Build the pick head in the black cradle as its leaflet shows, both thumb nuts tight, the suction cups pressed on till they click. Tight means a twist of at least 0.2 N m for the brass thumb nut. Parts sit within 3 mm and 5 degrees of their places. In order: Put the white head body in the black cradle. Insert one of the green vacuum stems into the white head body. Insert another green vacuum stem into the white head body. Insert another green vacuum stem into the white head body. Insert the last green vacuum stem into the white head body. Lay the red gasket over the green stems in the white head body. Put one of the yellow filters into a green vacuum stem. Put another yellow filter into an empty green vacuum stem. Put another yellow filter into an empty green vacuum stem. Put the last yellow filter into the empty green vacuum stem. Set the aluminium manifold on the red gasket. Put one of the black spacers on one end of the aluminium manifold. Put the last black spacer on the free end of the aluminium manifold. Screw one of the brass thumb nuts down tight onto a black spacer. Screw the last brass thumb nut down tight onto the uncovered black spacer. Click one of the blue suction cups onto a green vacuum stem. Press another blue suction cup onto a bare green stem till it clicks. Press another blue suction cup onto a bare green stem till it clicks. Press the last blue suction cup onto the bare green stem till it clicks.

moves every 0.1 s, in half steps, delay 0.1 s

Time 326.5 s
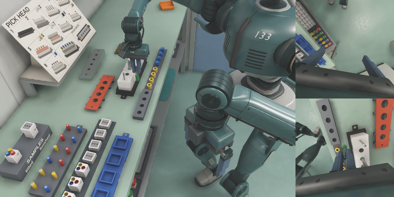C544 R476679474499600501402499522010e499615544 L529641345504600502550500413110e594610321

R445484549
R467498529
R485510515
hold
R498504500
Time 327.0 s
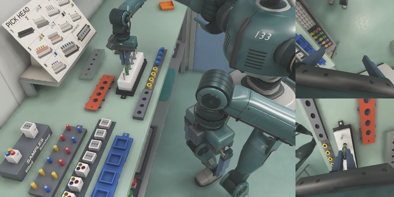C544 R466678483500600501402499522010e503616548 L529641345504600502550500413110e594610321

hold
hold
R500502500
R502506500
R502508500500502500500
R500510500
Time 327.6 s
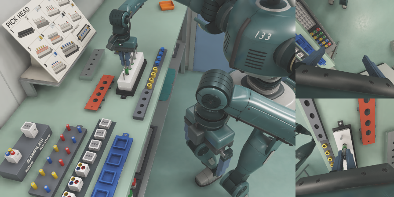C544 R466678483499600501402499522010e503616548 L529641345504600502550500413110e594610321

R500510502e500492498
R500510502e500494500
R500508500
R500512500
R500508500
